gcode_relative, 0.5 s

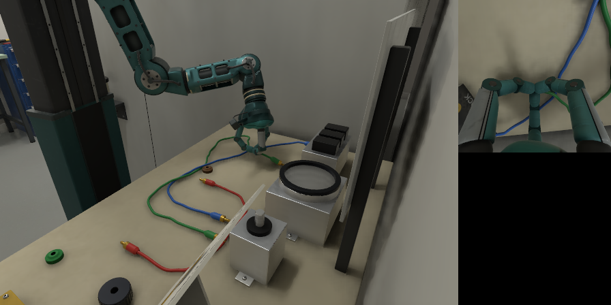R 443 118 28, -1 0 -100, -65 76 1, 2, tips 0 -8 136, 7 4 137, -10 6 138. Base. Camera 669 -585 429, -35 80 -48, 92 40 -1

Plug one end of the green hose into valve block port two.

G91 G1 X-0.4 Y0.5 Z-24.0 A0.0 B0.0 C0.0 S5.2
